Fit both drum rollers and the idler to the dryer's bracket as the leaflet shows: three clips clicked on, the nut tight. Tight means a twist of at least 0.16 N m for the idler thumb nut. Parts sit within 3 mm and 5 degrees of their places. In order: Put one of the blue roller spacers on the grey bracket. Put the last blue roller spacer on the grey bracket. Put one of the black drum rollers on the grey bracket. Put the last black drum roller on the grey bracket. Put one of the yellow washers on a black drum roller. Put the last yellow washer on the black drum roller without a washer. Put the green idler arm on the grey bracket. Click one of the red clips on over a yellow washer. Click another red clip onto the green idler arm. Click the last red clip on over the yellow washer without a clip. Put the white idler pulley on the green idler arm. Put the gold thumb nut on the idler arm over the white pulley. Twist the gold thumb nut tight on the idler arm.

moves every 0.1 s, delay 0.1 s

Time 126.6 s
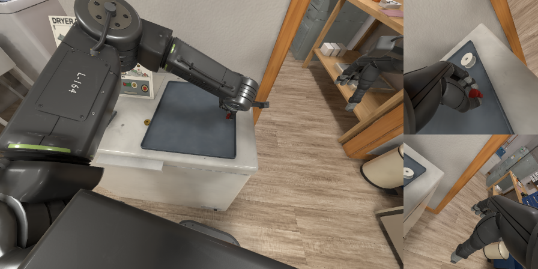C553 R584556323500600500530500595080t513490603i518589604m503589605r489590602l476588586e619519238 L526605353500600500503500400014t513478605i520452605m506451606r491465547l482465543e458527326

L432480501500510500500t500484496m499511495r500499499e425484489
L421480500499511500500t500482495i499505498m499512494e413487480
L414481500499512500500t501480494i499506498m499513494e401505473
L411482500499512500500t501479493m499514493e395523464
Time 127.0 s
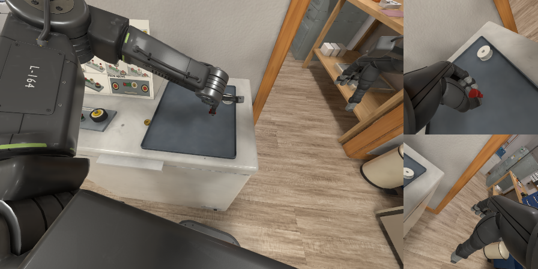C553 R584556323500600500530500595080t513490603i518589604m503589605r489590602l476588586e619519238 L507599354500600500493500400014t513477605i520452605m506451606r491464547l482465543e436522323

L410483500499511500500e397536454
L410484501500511500500i498505498m498512494e404544443
L410486500500511501500e416548435
L410487500500512501500e428549428
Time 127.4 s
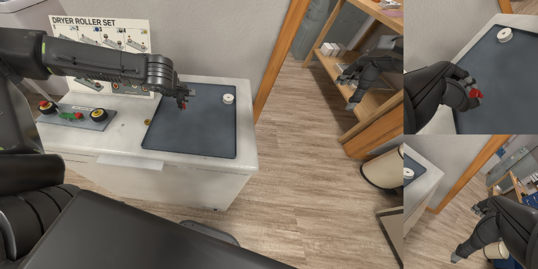C553 R584556323500600500530500595080t513490603i518589604m503589605r489590602l476588586e620519238 L479593354501600500480500402014t513477605i521453605m508451606r491464547l482465543e403531310

L409489500500512501500
L408491500500512501500
L408494500500511501500
L408497500500511500500
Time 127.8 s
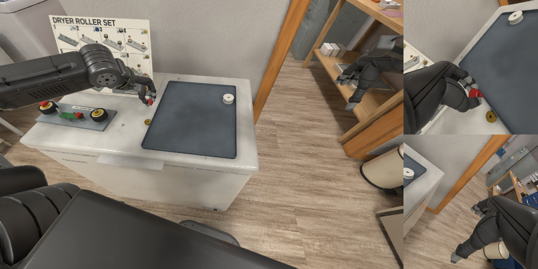C553 R584556324500600500530500595080t513490603i518589604m503589605r489590602l476588586e620519238 L450589355501600500467500406014t513477605i520452605m507450606r491464547l482465543e382547287

L408501501500511500500e488537452
L410505501500512500500t501480494m498514493e494530464
L418510500500511501500e497522474
L430515499500511501500e499515484
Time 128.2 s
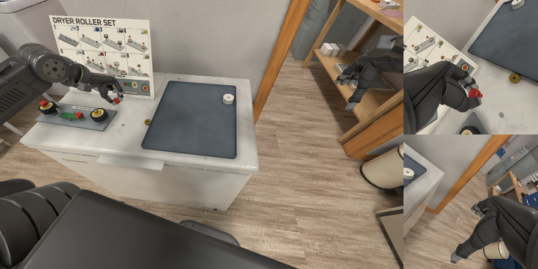C553 R584556324500600500530500595080t513490603i518589604m503589605r489590602l476588586e620519238 L421589355501600500456500410014t513477605i520452605m507450606r491464547l482465543e377560270

L447518499500509501500e500510490
L463519499500507501500
L478514499
hold
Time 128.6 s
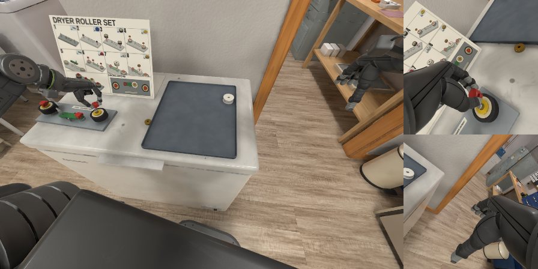C553 R584556324500600500530500595080t513490603i518589604m503589605r489590602l476588586e620519238 L402594356501600500446500416014t513477605i520452605m507450606r491464547l482465543e377564265

hold
hold
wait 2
Lt502480493i499504498
L502499499
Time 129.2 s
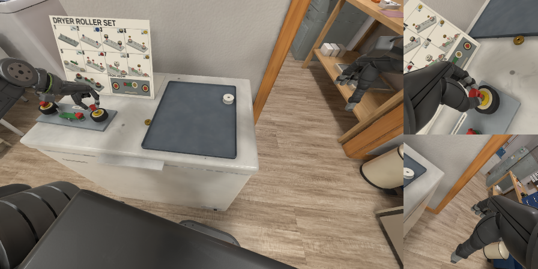C553 R584556324500600499530500595080t513490603i518589604m503589605r489590602l476588586e620519238 L399596356500600500445500417014t513477605i520452605m507450606r491464547l482465543e377564265

hold
L502499498
hold
Lm497515492
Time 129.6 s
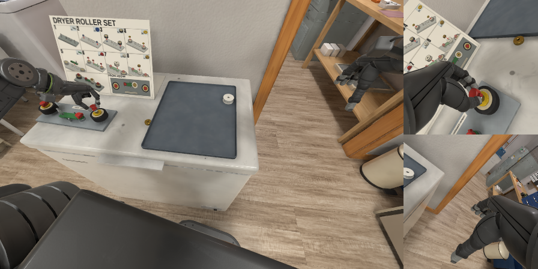C553 R584556324500600499530500595080t513490603i518589604m503589605r489590602l476588586e620519238 L399596356500600500445500417013t514476604i521451605m507450606r491464547l482465543e377564265

L501499499
Li499505499m498516491
Lm501514493
L500500499500502500500t498482494
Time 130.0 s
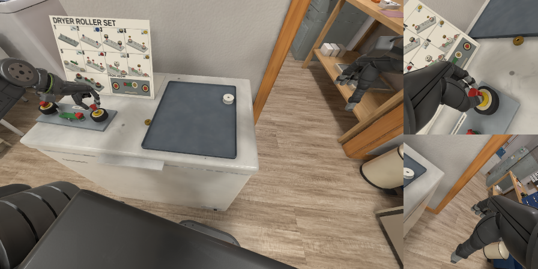C553 R584556324500600499530500595080t513490603i518589604m503589605r489590602l476588586e620519238 L399596355500600500445500417013t516476604i520451605m504451605r491464547l482465543e377564265

L499502499500503500500
L499504499500503500500
L499506499
L500506499t496482494
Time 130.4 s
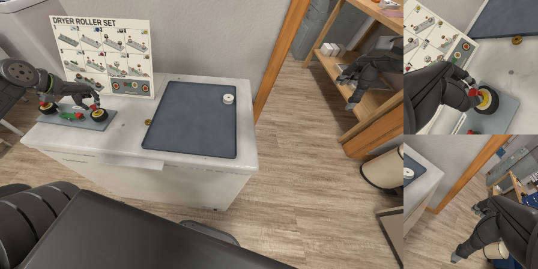C553 R584556324500600499530500595080t513490603i518589604m503589605r489590602l476588586e620519238 L399597355500600499443500418011t516476604i521452605m502452605r491464547l482465543e377564265

L500506499
L500506498
L500506498
L500506499
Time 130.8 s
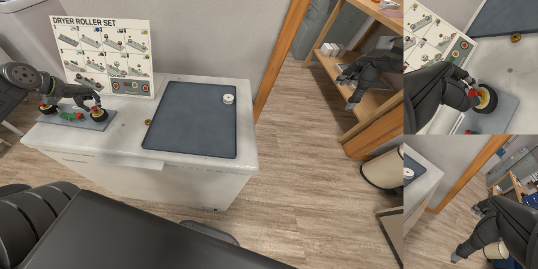C553 R584556324500600499530500595080t513490603i518589604m503589605r489590602l476588586e620519238 L399599355500600499442499418012t515476604i521452605m502452606r491464547l482465543e377564265

L500506499t495482494
L500506499
L500506499
hold
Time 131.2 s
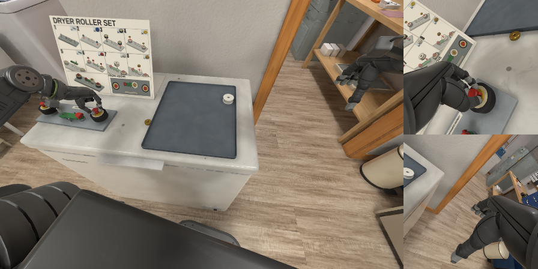C553 R584556324500600500530500595080t513490603i518589604m503589605r489590602l476588586e620519238 L399601355500600499442500418012t514476604i521452605m502452606r491464547l482465543e376565265

L499505499
hold
Lt495481493
hold
hold
L499500500500500500500t494481493
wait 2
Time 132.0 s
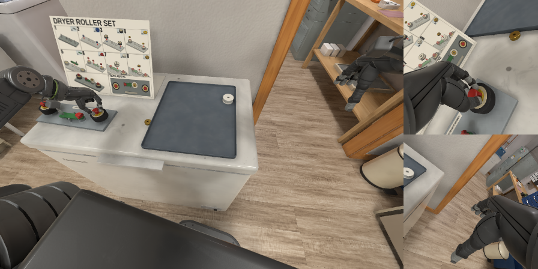C553 R584556324500600500530500595080t513490603i518589604m503589605r489590602l476588586e620519239 L399602356500600500442500418012t514477604i520453605m502452605r491464547l482465543e376565265

hold
L500500499
Lt493481493
hold
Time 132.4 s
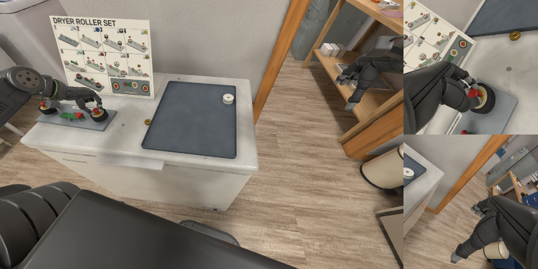C553 R584556324500600500530500595080t513490603i518589604m503589605r489590602l476588586e620519239 L399601356500600500442500418012t513477604i521453605m502452605r491464547l482465543e376565265

hold
L500499499
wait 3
Lt495484495
L500502500t497493498i499501499m502505497
L499504500t500501500i500499500m500499500
L499505499i500499500
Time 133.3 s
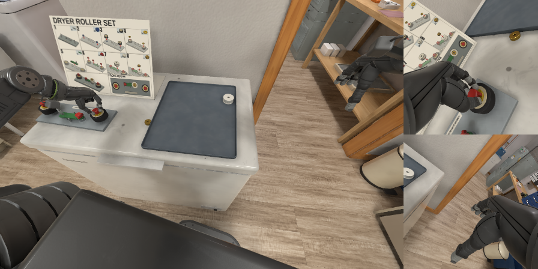C553 R584556324500600499530500595080t513490603i518589604m503589605r489590602l476588586e620519238 L399601355500600500443500418013t513477605i520452605m502452605r491464547l482465543e376565264

Lt499501500i500498500m499498501
L499504499499501500500t499502500i500498500m499497501
Lt499504500i500495500m499493501
Lt498510499i500488500m499483501r500500501l501502502
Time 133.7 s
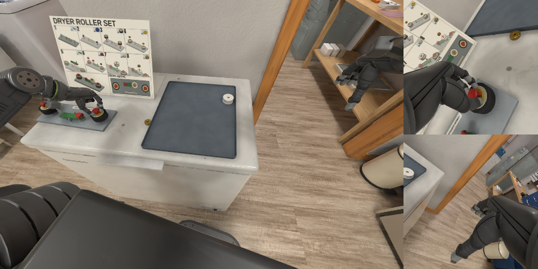C553 R584556324500600500530500595080t513490603i518589604m503589605r489590602l476588586e620519239 L399602356500600500442500418016t514479605i520450605m502452604r491464547l482465543e376565265

Lt498512499i500487500m501479501r500502505l500501504
Lt499508500m504479502r500501504
Lt500500501m504495500r500501505l500500502
Li499498501m503498501r500501505l501501504
